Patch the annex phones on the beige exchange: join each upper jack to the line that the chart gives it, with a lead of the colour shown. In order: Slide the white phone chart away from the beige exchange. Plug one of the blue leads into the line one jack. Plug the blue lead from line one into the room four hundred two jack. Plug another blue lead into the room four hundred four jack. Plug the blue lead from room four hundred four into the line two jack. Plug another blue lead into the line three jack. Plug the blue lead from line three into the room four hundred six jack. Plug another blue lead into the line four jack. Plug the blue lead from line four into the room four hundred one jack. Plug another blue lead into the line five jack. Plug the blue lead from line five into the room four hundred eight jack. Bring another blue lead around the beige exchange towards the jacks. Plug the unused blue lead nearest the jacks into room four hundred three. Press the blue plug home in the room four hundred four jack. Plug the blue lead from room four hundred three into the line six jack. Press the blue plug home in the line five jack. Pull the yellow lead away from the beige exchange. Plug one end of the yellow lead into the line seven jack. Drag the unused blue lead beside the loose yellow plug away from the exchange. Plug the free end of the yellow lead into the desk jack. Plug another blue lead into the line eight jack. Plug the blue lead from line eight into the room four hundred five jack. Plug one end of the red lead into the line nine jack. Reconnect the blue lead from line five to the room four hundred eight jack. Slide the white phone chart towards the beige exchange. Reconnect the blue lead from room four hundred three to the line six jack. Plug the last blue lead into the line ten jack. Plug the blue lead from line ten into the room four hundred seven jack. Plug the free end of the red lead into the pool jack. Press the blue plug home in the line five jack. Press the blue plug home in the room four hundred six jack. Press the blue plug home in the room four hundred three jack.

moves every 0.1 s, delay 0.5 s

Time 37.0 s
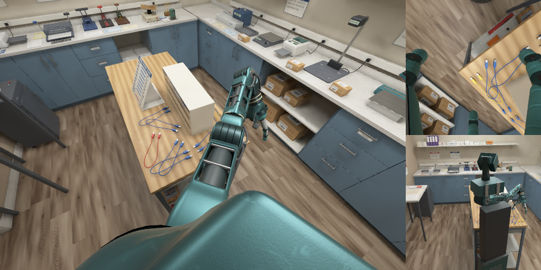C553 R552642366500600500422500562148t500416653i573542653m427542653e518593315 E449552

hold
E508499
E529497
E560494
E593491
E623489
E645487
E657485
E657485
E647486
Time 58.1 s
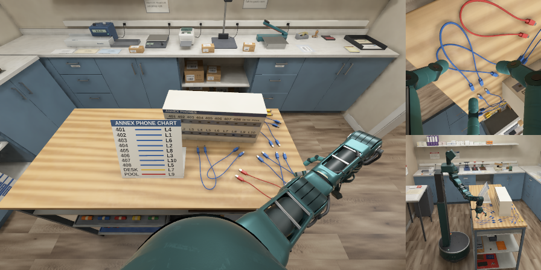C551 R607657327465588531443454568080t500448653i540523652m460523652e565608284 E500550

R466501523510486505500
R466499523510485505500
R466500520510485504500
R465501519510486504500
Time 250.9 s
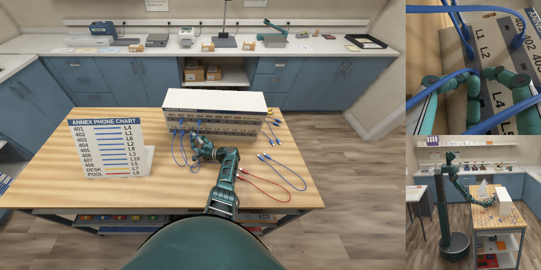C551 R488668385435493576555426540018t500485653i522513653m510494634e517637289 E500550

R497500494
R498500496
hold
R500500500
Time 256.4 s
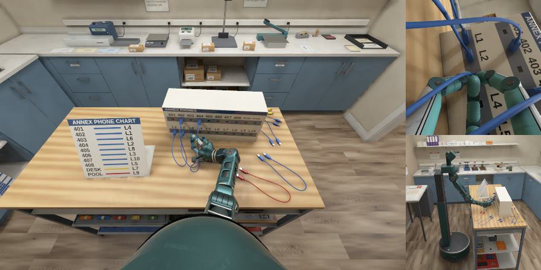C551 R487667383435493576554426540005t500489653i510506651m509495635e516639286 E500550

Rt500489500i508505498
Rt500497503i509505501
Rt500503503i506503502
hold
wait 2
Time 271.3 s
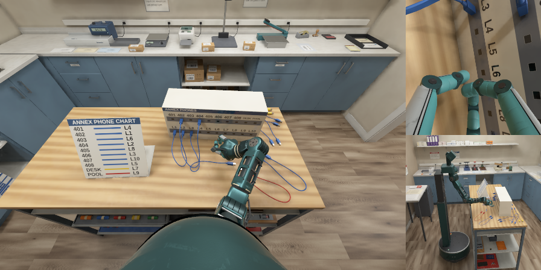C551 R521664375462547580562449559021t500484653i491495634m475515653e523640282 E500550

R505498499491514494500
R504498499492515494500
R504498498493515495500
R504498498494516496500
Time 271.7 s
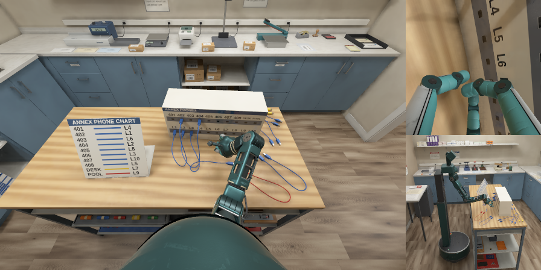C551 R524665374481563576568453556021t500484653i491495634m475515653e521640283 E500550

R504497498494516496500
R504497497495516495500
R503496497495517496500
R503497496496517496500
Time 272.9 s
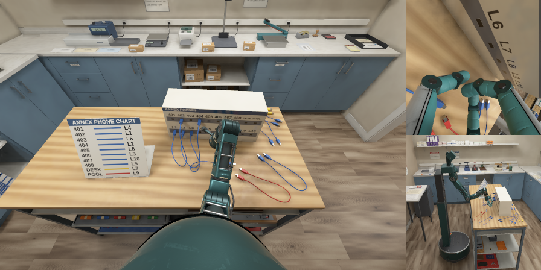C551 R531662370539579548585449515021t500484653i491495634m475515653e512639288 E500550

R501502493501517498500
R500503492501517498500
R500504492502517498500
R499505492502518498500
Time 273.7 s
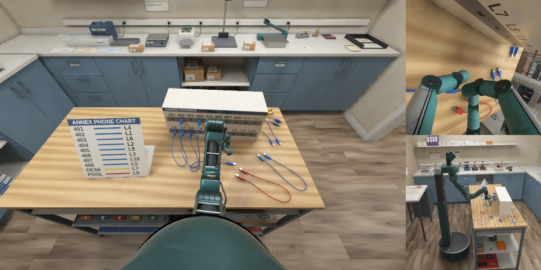C551 R533663364562576521578444473021t500484653i491495634m475515653e506639288 E500550

R500510492504517497500
R500511492505517497500
R500511491505517498500
R499511492505516498500
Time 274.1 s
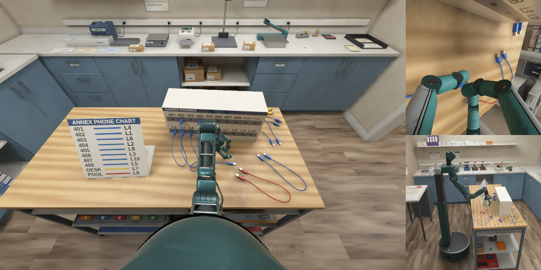C551 R532665360568573507567443452021t500484653i491495634m475515653e504639287 E500550

R499508494505512498500
R500506497503507498500
R500503498501503499500
hold
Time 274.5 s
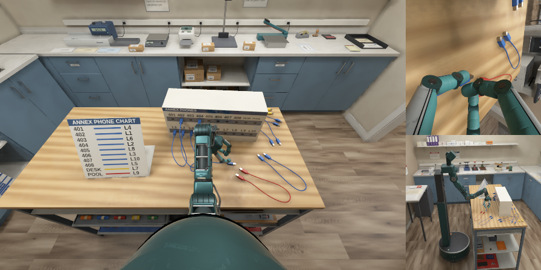C551 R533669356570571494551444434021t500484653i491495634m475515653e502640286 E500550

hold
hold
Rt500508500
hold
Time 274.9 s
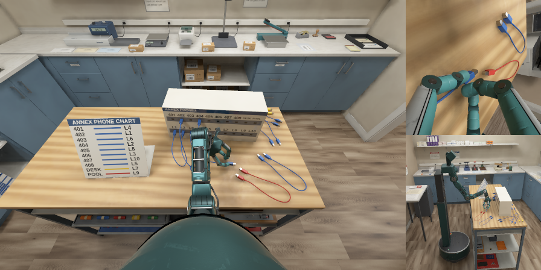C551 R533673353570570485536447423021t500484653i491495634m475515653e501641285 E500550

hold
hold
hold
hold
hold
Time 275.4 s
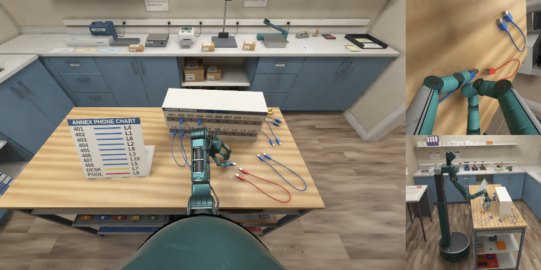C551 R533673353570569485536447423018t500488653i491495634m475515653e501641285 E500550

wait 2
R502501501
R503503501500499500500
R503505501
R503508500
R502509500
R501509500
R500507500
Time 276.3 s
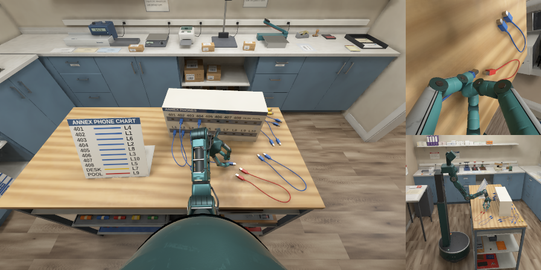C551 R533673354570569485536447423016t500491653i491495634m475515653e501641285 E500550

R499505500
R499503499
R499501498
hold
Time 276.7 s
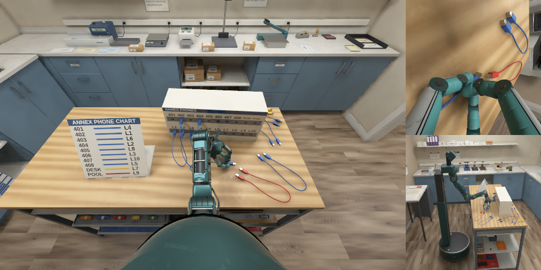C551 R534676354571569486536447423016t500491653i491495634m475515653e501641284 E500550

Rt500501499m500500499
Rm499500499
hold
Rm510494500
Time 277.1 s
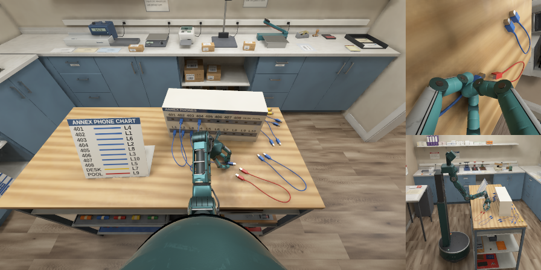C551 R534678354571569486536447423016t500491653i491495634m475514653e501642284 E500550

hold
Rm511494500
Rm512493497
Rm513492496
Rt500502500m513492495
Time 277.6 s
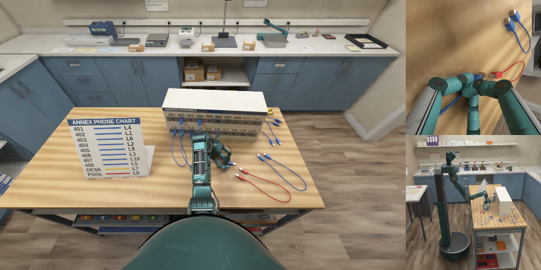C551 R534678353571569486536447423016t500491652i491495634m475515652e501642283 E500550

Rt500504499
R501501500t500506499
Rt500507498
Rt500508496
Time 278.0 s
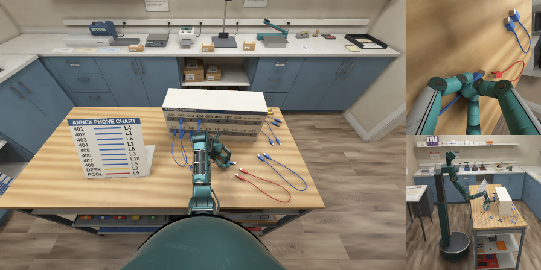C551 R534678353571569486536447423010t500490653i491495634m483510653e501642283 E500550

hold
hold
R500491499
R500482500500499500500
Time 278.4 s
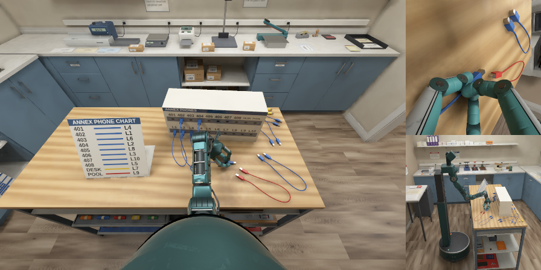C551 R534678353571569486536447423009t500491654i491495634m484509654e501642284 E500550

R499475504500495503500
R498476507500491505500
R497478509500488507500
R497482510499485508500
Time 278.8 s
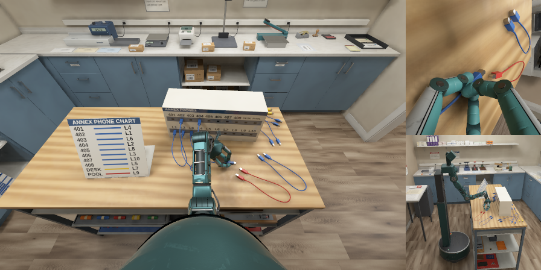C551 R534678353570569486536447423009t500491653i490495634m484509654e501642283 E500550

R497485511500484508500
R497487511501484507500
R497488511502485507500
R497490510502485508500
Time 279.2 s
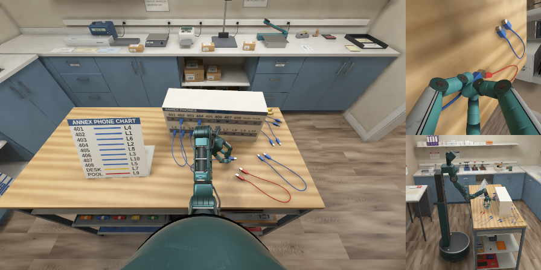C551 R533669355568573492545449427009t500491653i490494634m484509654e502641285 E500550

R498491510502485508500
R498492509503484508500
R498493509504485509500
R498494509504486509500
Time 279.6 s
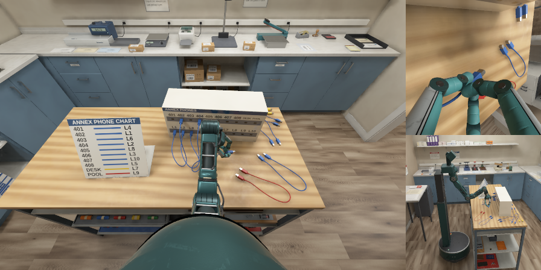C551 R531663360560580507566455440009t500491653i490494634m484509654e505640287 E500550

R498495509504486510500
R498496509504486510500
R498497508505487511500
R498497507506488512500
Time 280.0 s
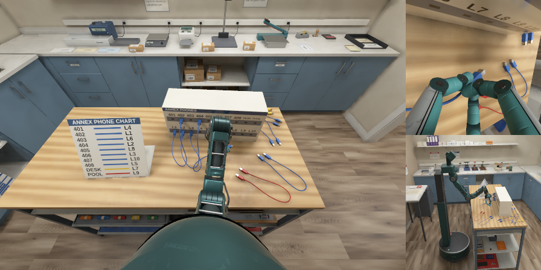C551 R530659364547585522582466455009t500491653i490494634m484509654e508639288 E500550

R499496506506489513500
R499496505507490513500
R498496504507491513500
R498496503507491513500
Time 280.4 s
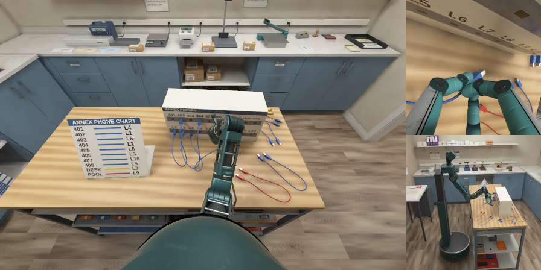C551 R528657368529589535594481471009t500491653i490494634m484509654e514638289 E500550

R498494503507492514500
R499494502508493514500
R498493502508493515500
R498493501508494515500
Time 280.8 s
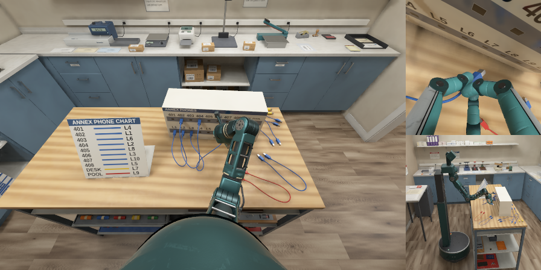C551 R527656371507588546599500485009t500491653i490494634m484509654e519637288 E500550

R497491501508495515500
R497492500509495515500
R497491500509496514500
R497490500509496514500
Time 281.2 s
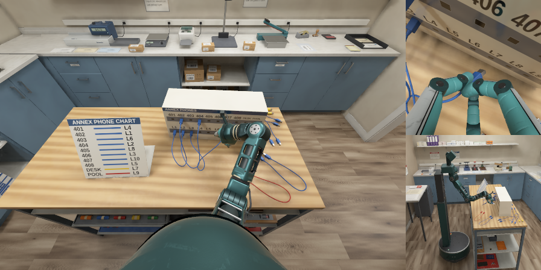C551 R525653372484582555598521497009t500491653i490494634m484509654e524636287 E500550

R497489501509497515500
R497489501510497515500
R497490500510497515500
R497490499510498514500
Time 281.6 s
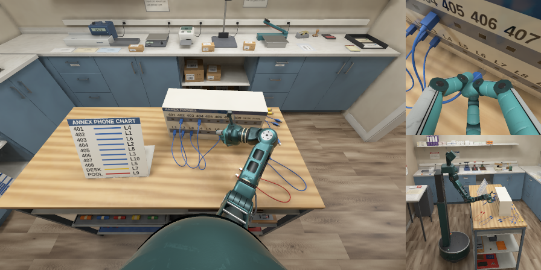C551 R524649373463569562591541508009t500491653i490494634m484509654e528636285 E500550

R497490500510499514500
R498491500510499514500
R499491500510500515500
R499491500510501515500
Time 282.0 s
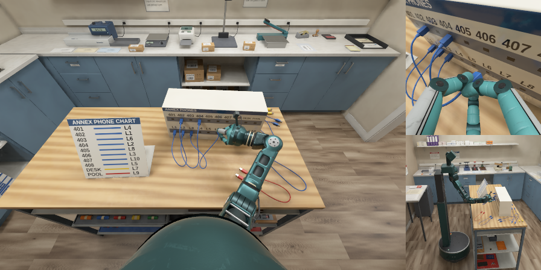C551 R522644373447551568580558519009t500491653i490494634m484509654e530636284 E500550

R500492502510501514500
R501493505509502512500
R501495509505502507500
R500498512
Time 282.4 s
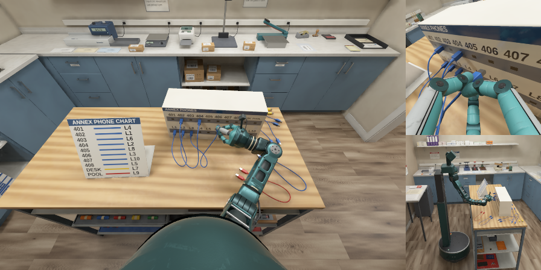C551 R521640373437529572566569529009t500491653i490494634m484509654e531637283 E500550

R500500509
hold
R500500500500500500500
hold
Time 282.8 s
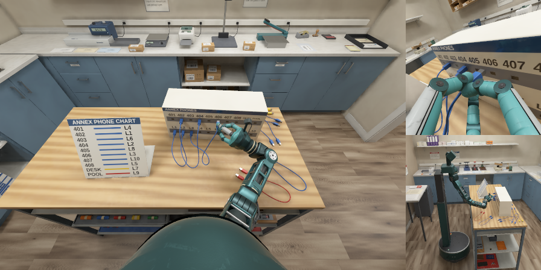C551 R521636375436508576553576537009t500491653i490494634m484509654e531637283 E500550

hold
hold
hold
R500501500
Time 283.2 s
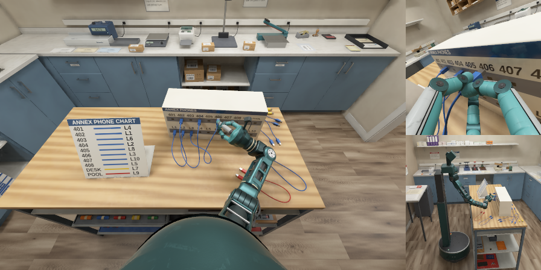C551 R521636378436507576552577537009t500491653i490494634m484509654e531634286 E500550

R500507500e500508501
R500514500e500516501
R500519500e500521500
R500516500e500518500
R500510500
hold
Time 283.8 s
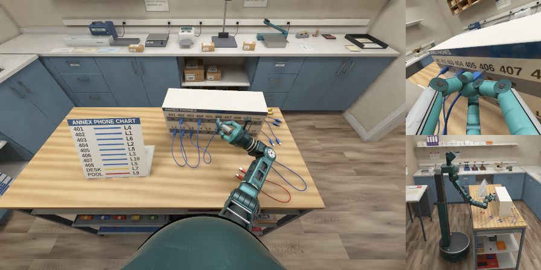C551 R521636378436507576552577537009t500491653i490494634m484509654e531635286 E500550

hold
hold
hold
hold
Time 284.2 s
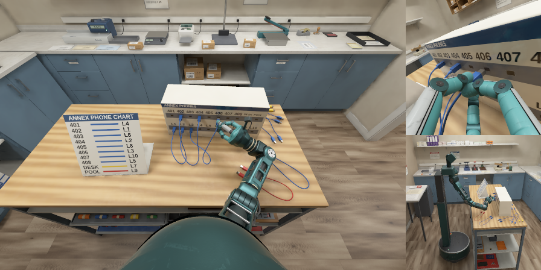C551 R521635378436507576552577537009t500491653i490494634m484509654e531635286 E500550

hold
hold
hold
hold
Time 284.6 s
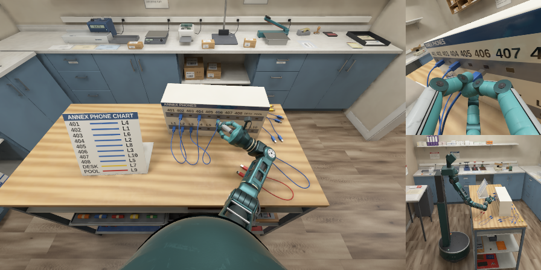C551 R521636378436507576552577537009t500491653i490494634m484509654e531635286 E500550

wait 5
R500499500500499500500
R501499501500497500500
R502499502500496500500
R503499504500495500500
R502499504500495500500
R502499503500495500500
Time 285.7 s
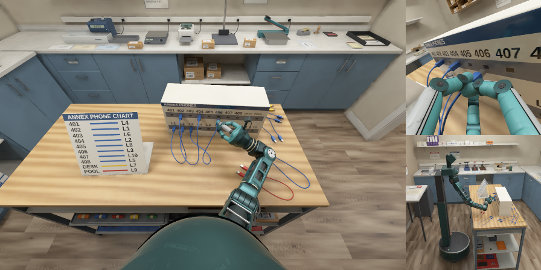C551 R521636378436507576552577537009t500491653i490494634m484509654e531635286 E500550

R501500502500496500500
R501499502500497500500
hold
hold
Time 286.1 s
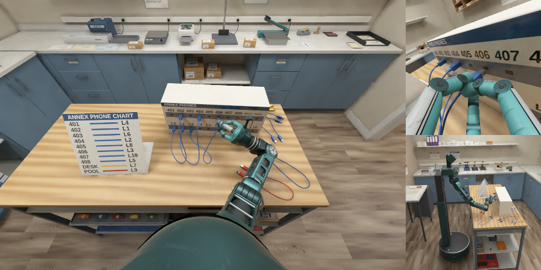C551 R521635379431506572550577541009t500491653i490494634m484509654e534631290 E500550

hold
hold
hold
R501500500499500501500
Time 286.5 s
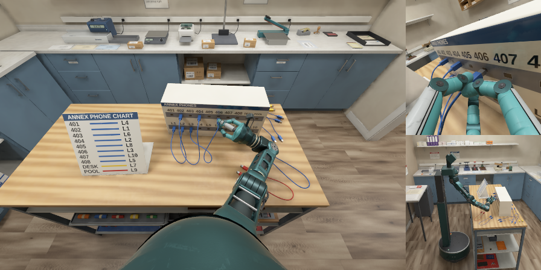C551 R522635379428506569547577543009t500491653i490494634m484509654e537624295 E500550

R501500500499499502500
R501500502500499502500
R500500503
R500500503e502496505
R500500503
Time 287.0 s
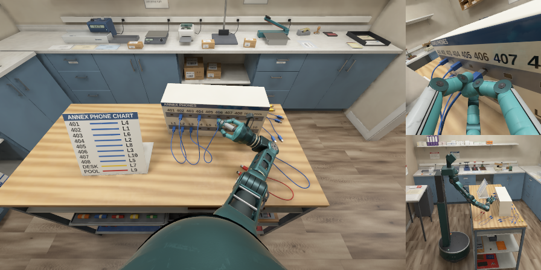C551 R522635379428506569548577543009t500491653i490494634m484509654e538624295 E500550

R500500504
R500500504
R501500505
R500500505
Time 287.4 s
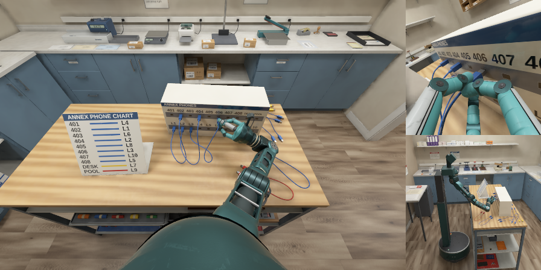C551 R522635380427505568545578543009t500491653i490494634m484509654e539621297 E500550

R500499504
R499500503
hold
hold
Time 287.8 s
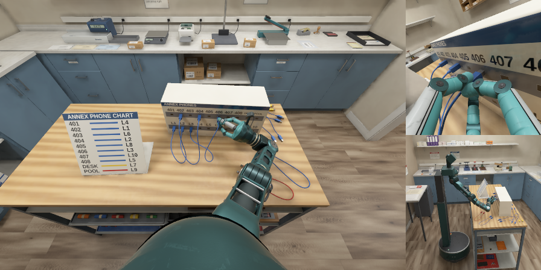C551 R522635382427505568545578543009t500491653i490494634m484509654e540618300 E500550

R500499502
hold
hold
hold
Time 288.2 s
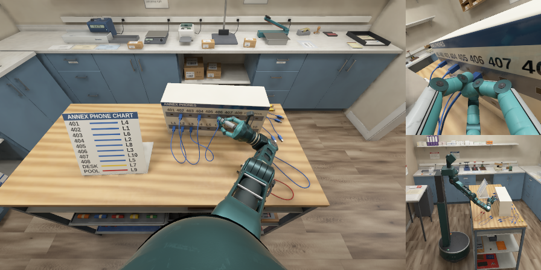C551 R522635382427505568545578543009t500491653i490494634m484509654e541614302 E500550

hold
R500501501
R501501500
hold
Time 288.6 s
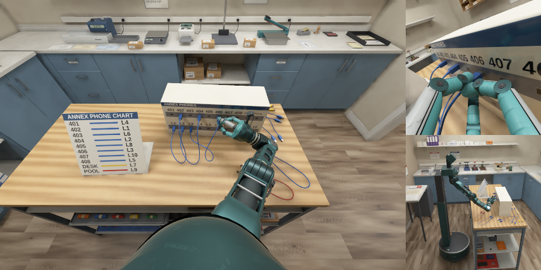C551 R522634382427505568545578543009t500491653i490494634m484509654e541614302 E500550

hold
hold
hold
hold
Rt500495500m504498498
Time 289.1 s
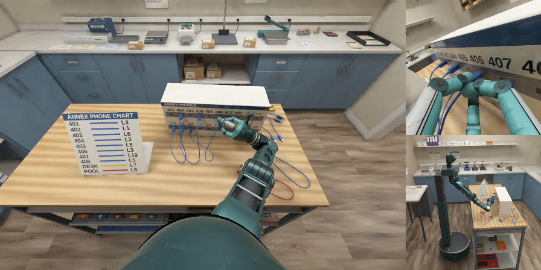C551 R522635382427505568546578543009t500491653i490494634m484509654e541614302 E500550

Rt500489500m494504500
Rt500488499m491505500
Rt500491499m489506500
Rt500501500m497502500
Rt500506500m502499499
Rt500507500
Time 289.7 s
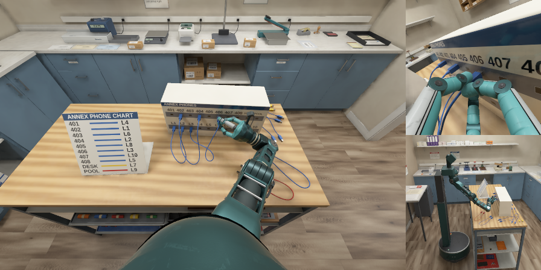C551 R522635382427505568546578543011t500488653i490494634m484509654e541615302 E500550

hold
hold
hold
hold
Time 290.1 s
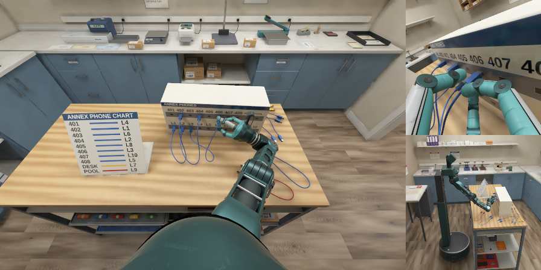C551 R522635382427505568546578543023t500480653i490494634m475514654e541615302 E500550

Rm500500499
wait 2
R499502498500501500500
R499502496501503499500
R497503493502506498500
R496501493503509497500
R495501493504511496500
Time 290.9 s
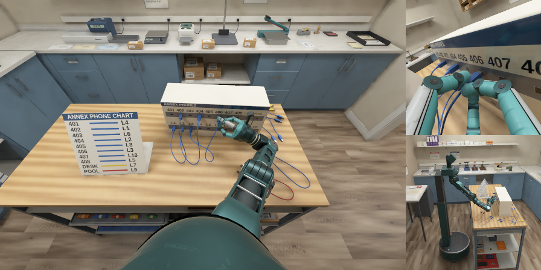C551 R522635382427505568546578543017t500486653i490494634m478513652e541615301 E500550

R496500494504510496500
R498500497503506498500
hold
hold
